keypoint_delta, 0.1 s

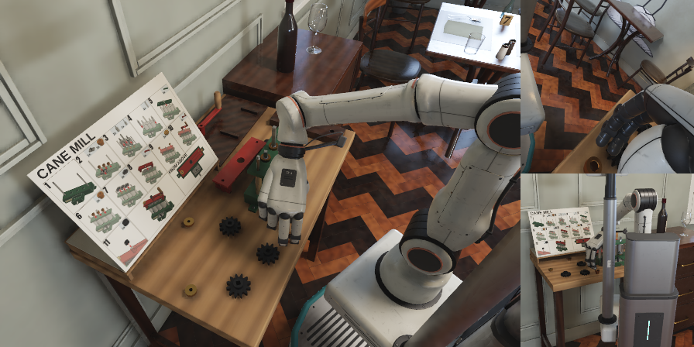R 80 738 509, 0 100 -2, -19 -2 -98, 40, tips 21 36 176, 34 97 178, 9 97 178, -14 57 94, -30 56 85. Camera 792, 0 73 69, 100 0 0

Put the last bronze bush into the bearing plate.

R501507501498501495500501504t500500500i500500500r500500500l500500500
